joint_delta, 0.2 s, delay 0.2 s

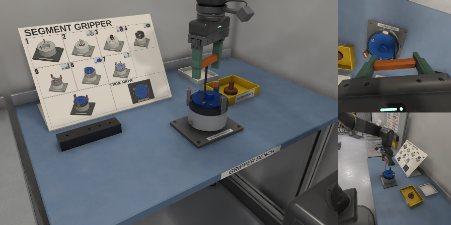R joints -29 18 91 0 71 -170, 452 144 204, 0 0 -100, -32 95 0, 79. Torso joints 438. Base. Camera -38 579 459, 72 -48 -51, -55 -84 1

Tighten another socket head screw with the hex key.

R499507508500485592490 B500500500
